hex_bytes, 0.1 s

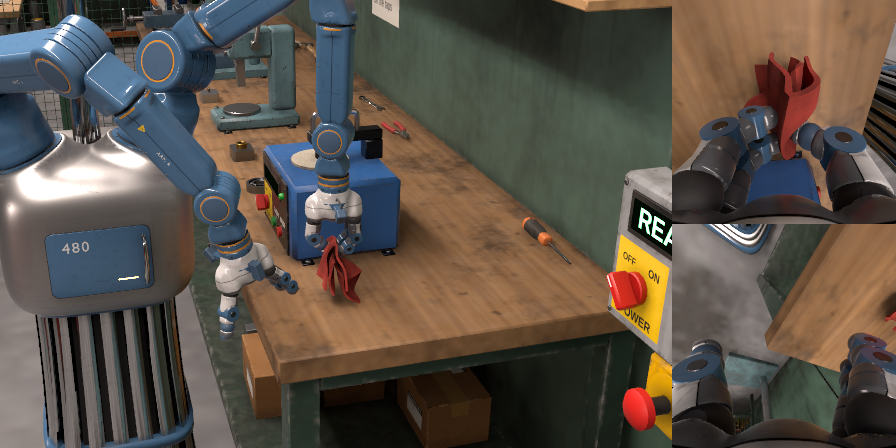R -138 746 1379, 24 96 13, 67 -26 69, 115, tips 0 -71 116, 15 70 118, -15 71 117. L -5 723 1582, 0 100 0, -97 0 -23, 7, tips 0 15 113, 15 -14 115, -15 -13 115. Camera 1682, 0 40 92, 100 0 0

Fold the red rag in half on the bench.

800800800800800800000800800800800800800800800800800800800800800800FFF800800800800800800800800800
